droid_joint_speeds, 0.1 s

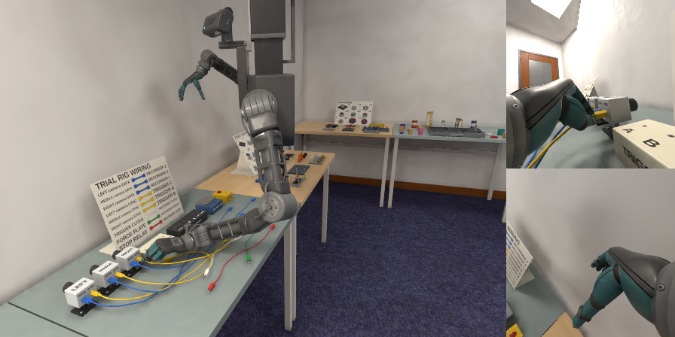R joints 111 89 -73 130 -90 91 -140, 397 -351 550, 0 0 -100, 100 0 0, 96, tips 15 -12 123, 21 106 124, 4 106 125, -13 107 122. L joints -15 28 -27 91 -82 -67 144, 452 372 53, 79 27 -56, -27 -67 -69, 0, tips 14 -42 124, 16 -57 126, 6 -44 66, -10 -41 58. Torso joints 495. Base. Camera 24 1303 681, 4 -95 -30, -100 -3 -4

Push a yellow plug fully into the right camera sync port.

[0.00, 0.02, 0.00, 0.03, 0.01, 0.00, 0.01, 0.00, 0.000, 0.000, 0.000, 0.000, 0.000, 0.000, 0.000, 0.000, 0.000, 0.000, 0.000, 0.000, -0.12, 0.08, 0.03, 0.08, 0.00, -0.01, 0.05, 0.99, 0.000, 0.000, 0.000, 0.000, 0.000, 0.000, 0.000, 0.000, 0.000, 0.000, 0.000, 0.000, 0.000, 0.002, -0.001, -0.01]
